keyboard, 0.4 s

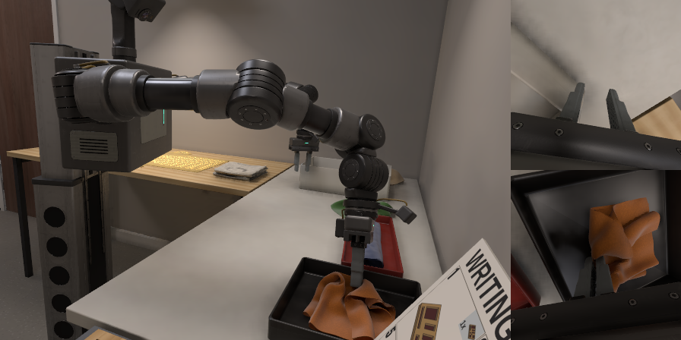R 212 337 588, -6 94 -34, -38 -34 -86, 4. L 202 281 1334, -1 100 0, -98 -1 -22, 34. Base. Camera 1161, 1 22 98, 100 -5 0

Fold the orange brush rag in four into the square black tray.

R> d1 f4 w2
